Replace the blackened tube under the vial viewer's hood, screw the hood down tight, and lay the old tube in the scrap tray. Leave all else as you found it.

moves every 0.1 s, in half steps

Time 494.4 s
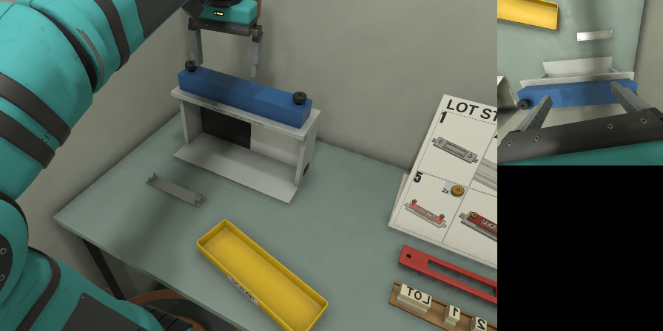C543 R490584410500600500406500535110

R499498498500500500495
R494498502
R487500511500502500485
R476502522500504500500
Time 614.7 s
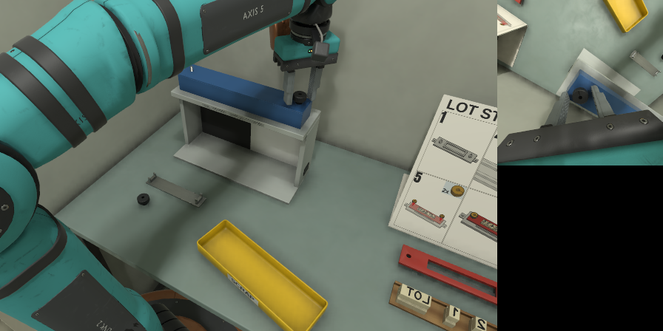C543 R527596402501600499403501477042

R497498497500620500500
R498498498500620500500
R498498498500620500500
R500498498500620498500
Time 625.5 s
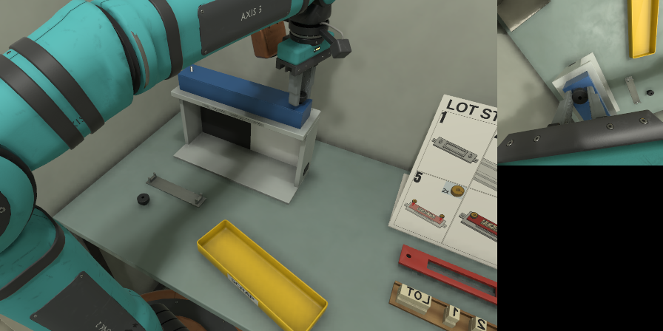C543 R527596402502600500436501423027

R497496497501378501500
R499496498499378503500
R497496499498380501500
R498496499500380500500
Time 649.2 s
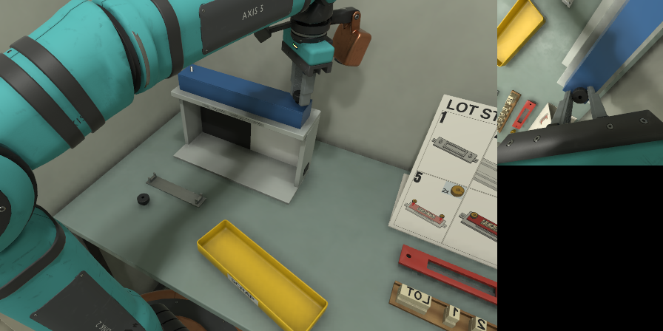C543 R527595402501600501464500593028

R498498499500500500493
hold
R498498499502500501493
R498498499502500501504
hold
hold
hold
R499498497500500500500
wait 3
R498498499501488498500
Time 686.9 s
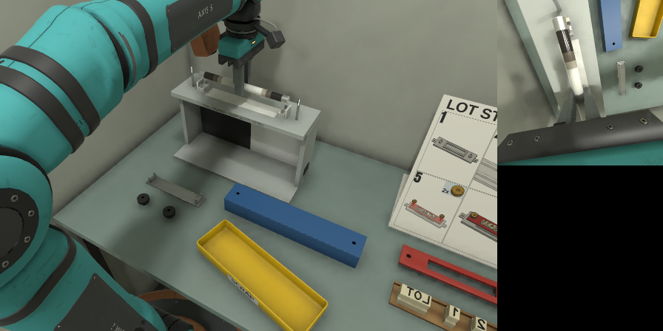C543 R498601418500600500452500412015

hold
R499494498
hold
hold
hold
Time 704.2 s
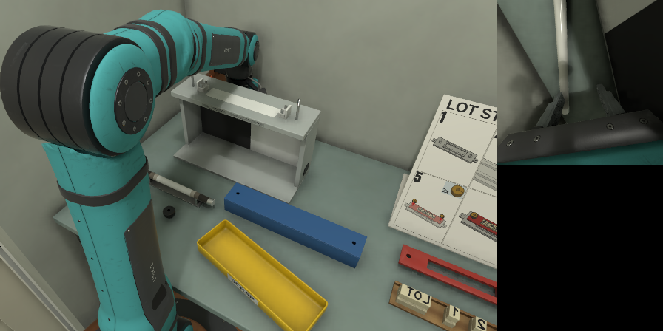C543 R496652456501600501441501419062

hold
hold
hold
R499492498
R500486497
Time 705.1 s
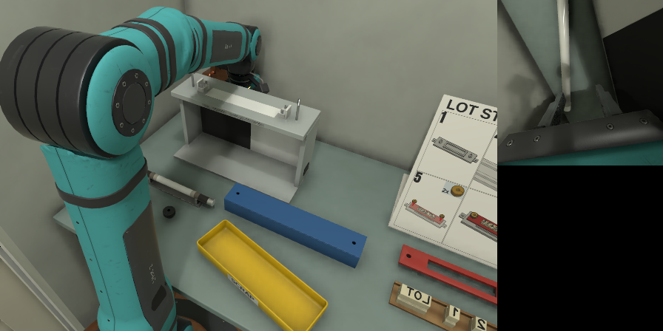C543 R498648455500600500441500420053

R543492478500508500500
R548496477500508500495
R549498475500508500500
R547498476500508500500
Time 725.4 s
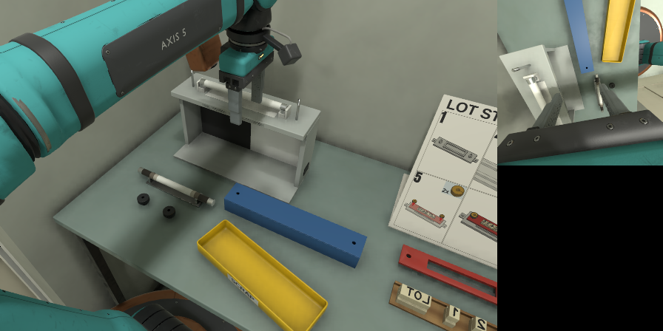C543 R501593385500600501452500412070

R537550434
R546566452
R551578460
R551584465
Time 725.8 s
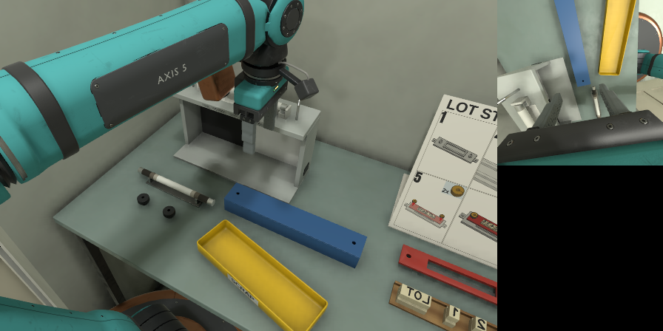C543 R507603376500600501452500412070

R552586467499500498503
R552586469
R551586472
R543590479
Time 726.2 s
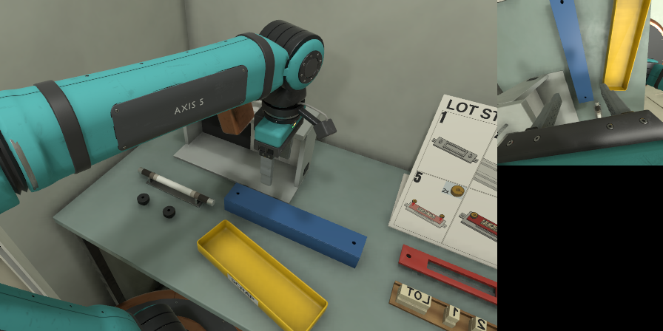C543 R516617371500600500452500412073

R531594485
R518590492
R509584495
R504572498
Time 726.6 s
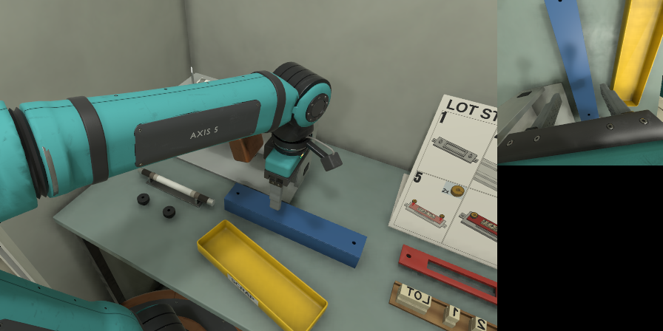C543 R520632369500600500452500412073

R501560497
R499546498
R499534498
hold
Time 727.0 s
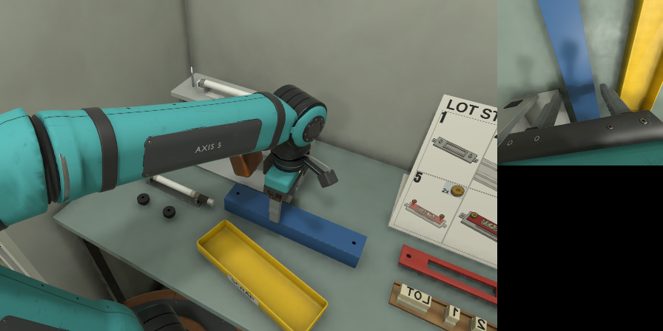C543 R520641369500600500452500412073

R499508498
hold
hold
hold
R499502498
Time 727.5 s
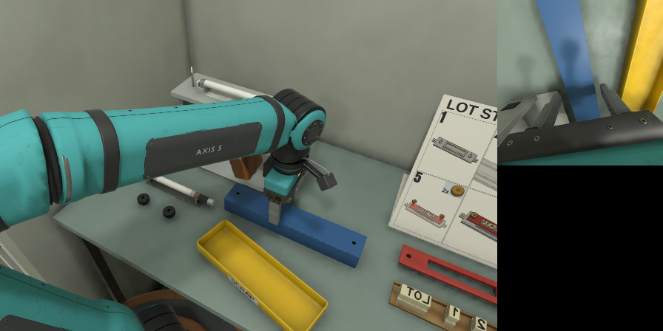C543 R520643369500600500452500412073

R499506498500500500497
R499514498
R499518498
R498526496
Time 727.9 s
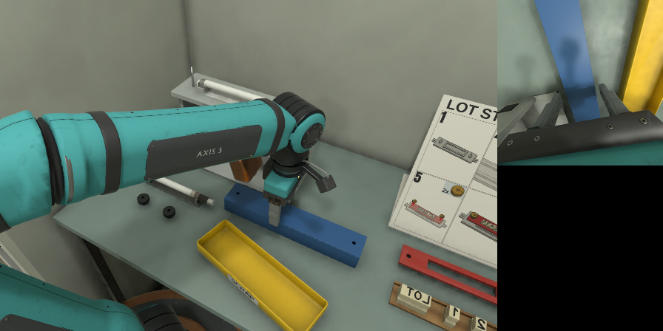C543 R520645369500600500452500412070

R498530496
R498530496
R499526498
R499520498
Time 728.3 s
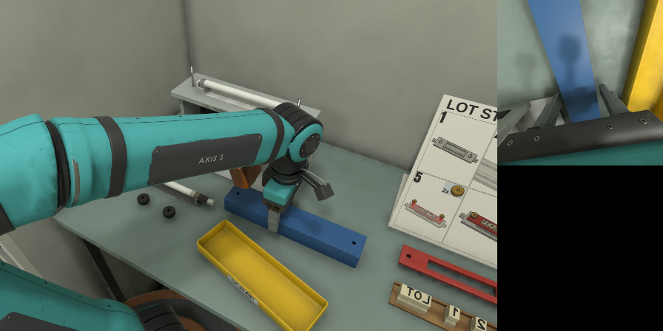C543 R520650369500600500452500412070

R499516498
R499510498
hold
hold
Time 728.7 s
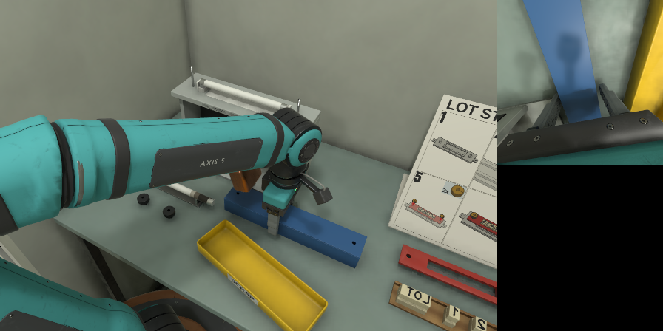C543 R520652368500600500452500412070

hold
R499498498500500500460
R499498498500500500460
R499498498500500500460
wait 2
R499498498500500500490
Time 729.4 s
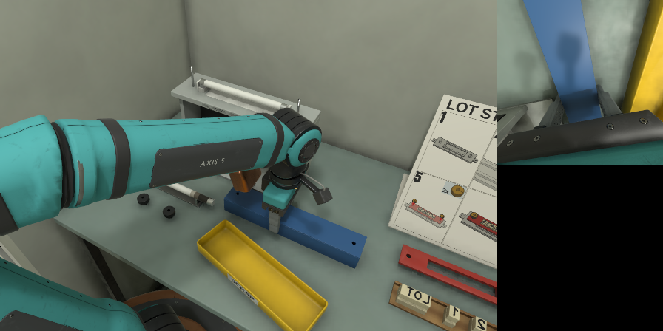C543 R520652369500600500452500412056

R499498498500500500490
R500498500500500500490
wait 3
R501490497
R501480497
R499466498
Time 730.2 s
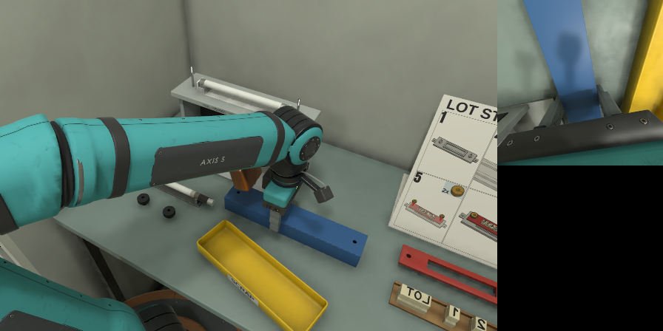C543 R520650369500600500452500412056

R499454498
R499440498
R499428498
R499416498
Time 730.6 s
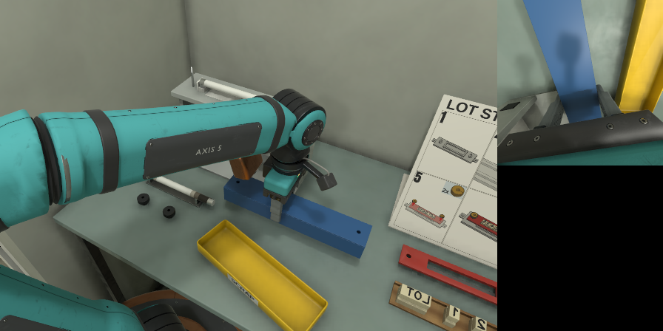C543 R520641369500600500452500412056

R499406498
R499402498
R499398498
R502398499
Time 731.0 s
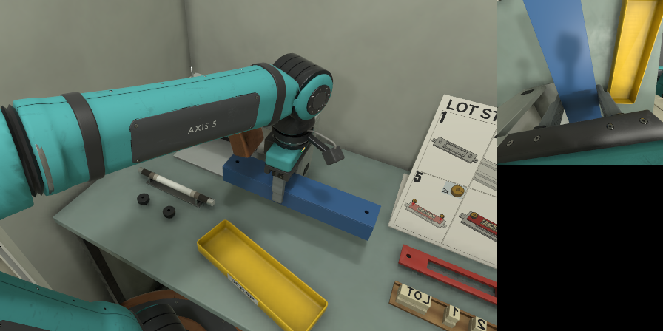C543 R520625369500600500452500412056

R502396499
R498398501
R490400503
R474408512
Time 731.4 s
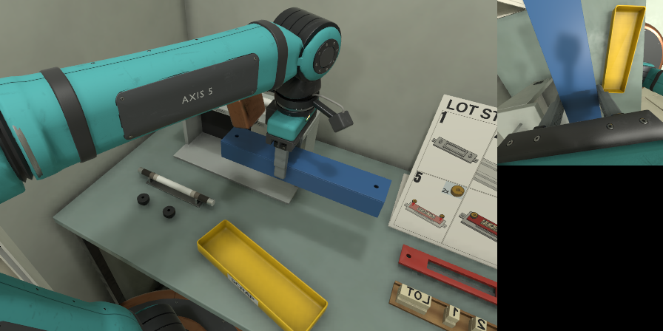C543 R519608369500600500452500412056

R457418521
R441428530
R434434534
R431434536
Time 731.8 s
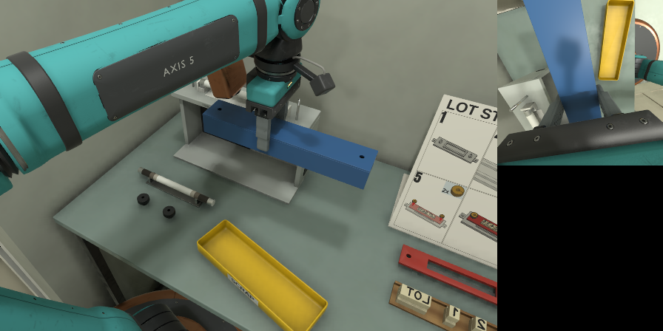C543 R510596374501600499452500412056

R430434539
R432436542
R438442545
R453456560
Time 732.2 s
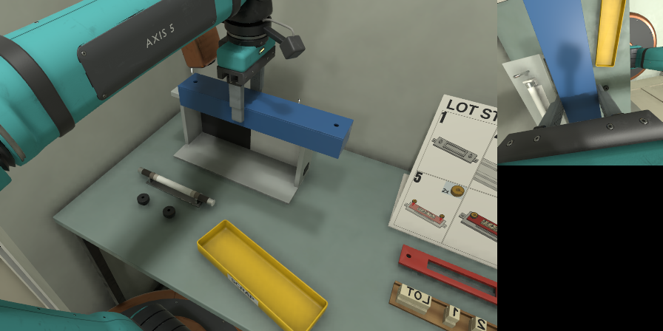C543 R499586381501600499452500412056

R466472576
R477484590
R482492596
R484494600
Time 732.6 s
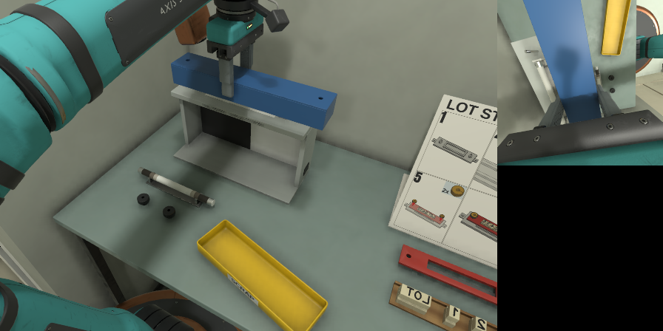C543 R495583396500600499452500412056

R487496601
R488494603
R487496601
R488498591
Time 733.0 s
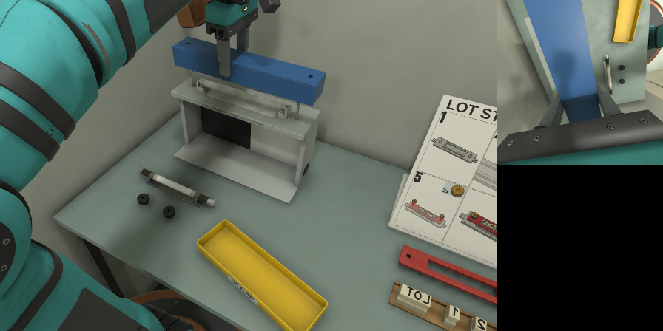C543 R493583413500600499452499412056

R490504576
R492514552
R495524532
R496526514
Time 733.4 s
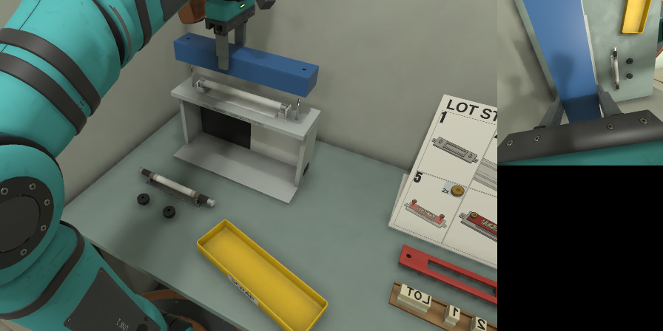C543 R492586421500600500452500412056

R497524504
R500516500
hold
R499500498
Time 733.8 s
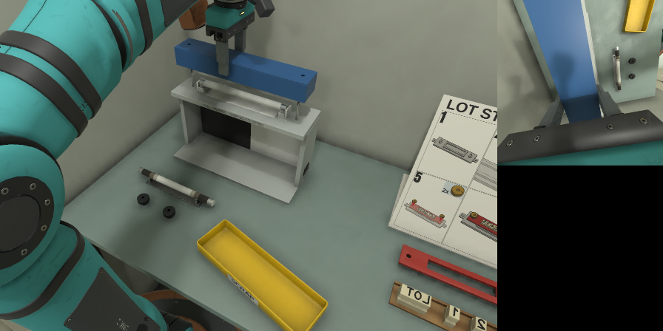C543 R492589422500600500452500412056

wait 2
R499498498
R499500498
R499504498
R500508496
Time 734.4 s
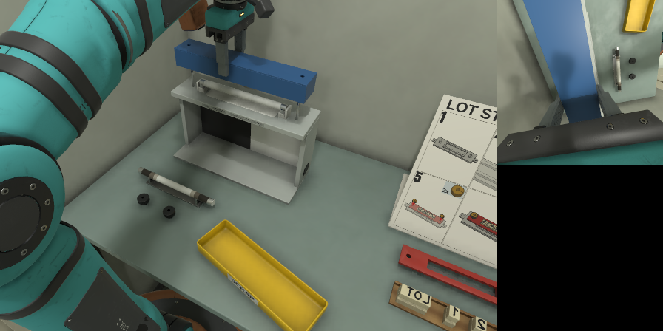C543 R492589422500600500452500412056

R500510496
R500512496
R499512498
R499512498
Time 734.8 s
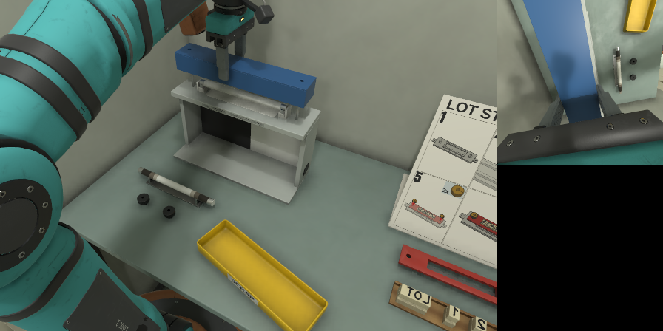C543 R492592422500600500452500412056

R499512498
R499512498
R499512498
R499512498
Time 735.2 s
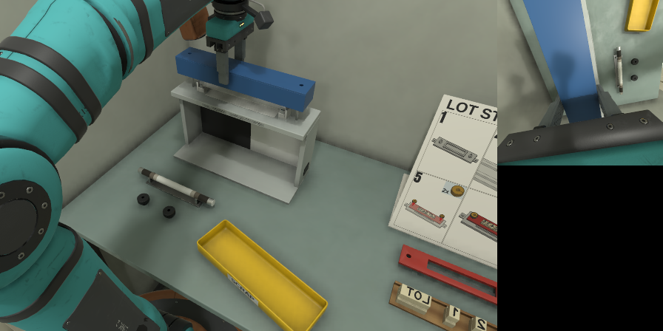C543 R492594422500600500452500412056

R499512498
R499512498
R499512498
R499510498
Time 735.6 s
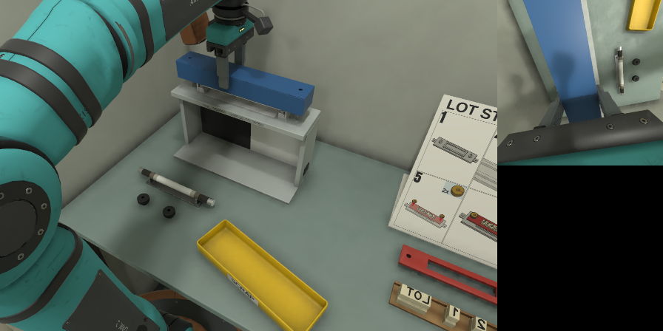C543 R492597422500600500452500412056

R499510498
R501510497
R501512497
R500512496
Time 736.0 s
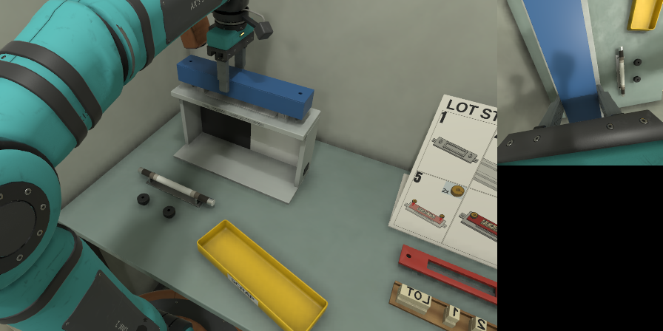C543 R492599422500600500452500412056

R498510496
R499508498
R499504498
hold
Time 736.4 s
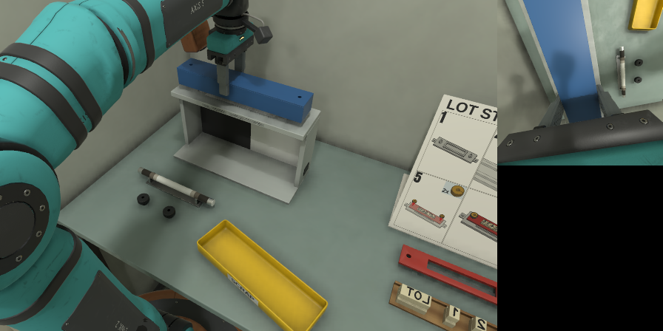C543 R492601422500600500452500412056

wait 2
R499498498
hold
R499500498
R499502498
R499504498
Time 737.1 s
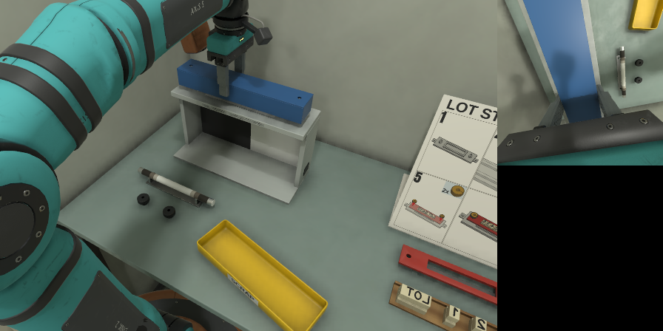C543 R492601422500600500452500412056

R499504498
R499504498
R499504498
R499504498
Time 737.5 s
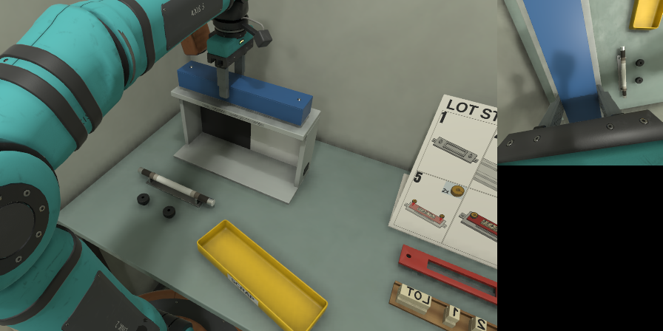C543 R492602422500600500452500412056

R499504498
R499504498
R499504498
R499504498
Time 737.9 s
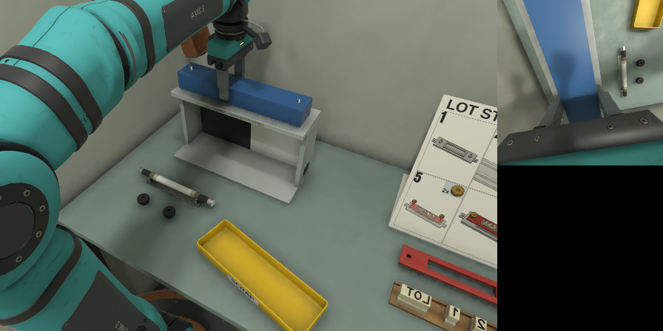C543 R492604422500600500452500412056

R499504498
R499504498
R499504498
hold
R499502498
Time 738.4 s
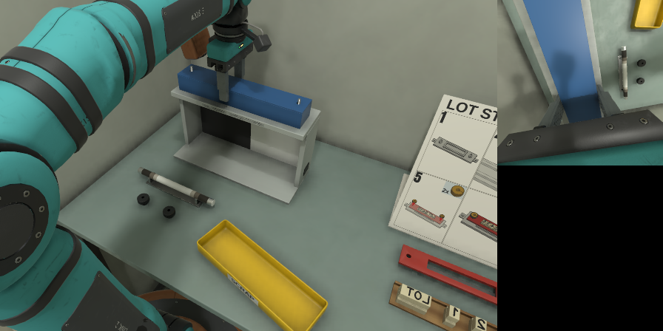C543 R492605422500600500452500412056

hold
R499498498
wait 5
R502498499500500500514
R502498499500500500512
hold
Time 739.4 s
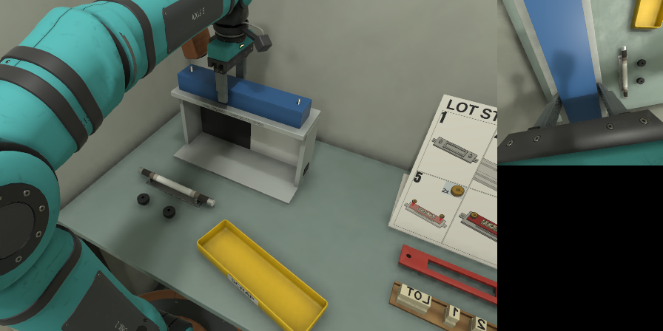C543 R492605422500600500452500412068

R499498498
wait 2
R499490498
R499482498
R501468497
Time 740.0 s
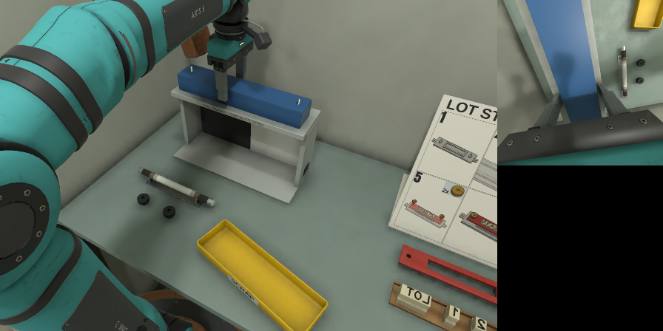C543 R492603422500600500452500412068

R501460497
R497450495
R492446490500500500497
R482450476
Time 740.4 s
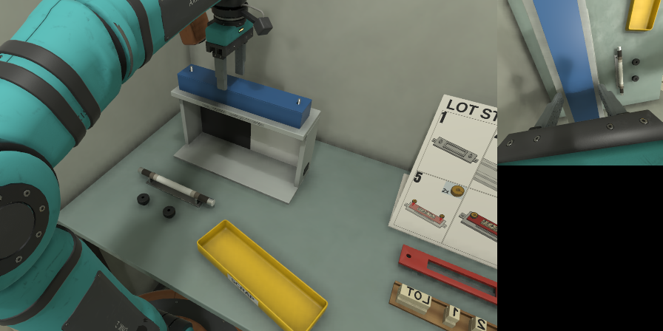C543 R492595421500600500452500412065

R475458463
R471468456
R472476458500500500497
R477484467
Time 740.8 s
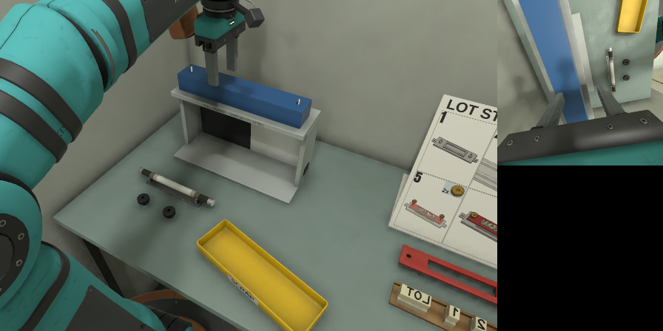C543 R487590415500600500452500412062

R483488473
R490492482
R495494491
hold
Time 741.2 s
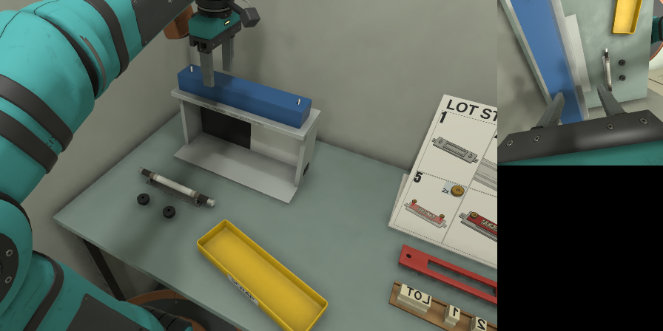C543 R486589412500600500452500412062

hold
hold
R492500493
R483504489500500500497
R471508480
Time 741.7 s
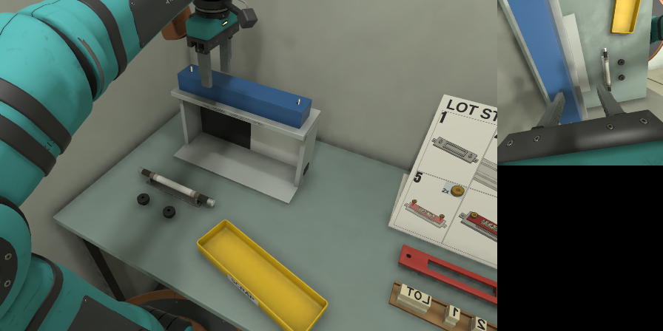C543 R484590411500600500452500412059

R460510472502500499497
R448514464
R436516458500500500496
R425520450
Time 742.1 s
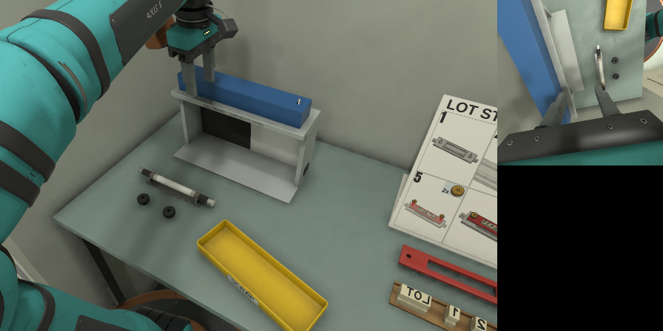C543 R475592406501600500452500412054

R416522446500500500497
R410524440
R407526439501500502497
R407528439
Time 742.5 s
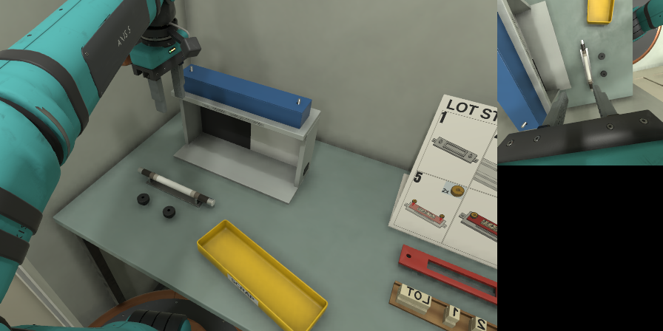C543 R461597397501600500452501412048

R410530440
R421544448
R436562455499500503497
R451582465
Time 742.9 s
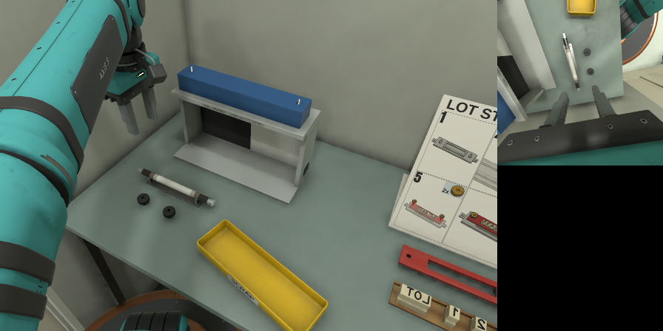C543 R448605388501600500452500412045

R464596472
R470602475
R473606476500500500500
R477608479
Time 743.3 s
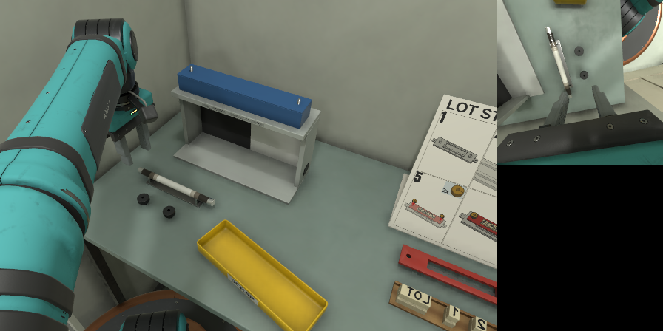C543 R443622384501600500452500412045

R481608483500500500497
R487600489
R493590495
R496578497
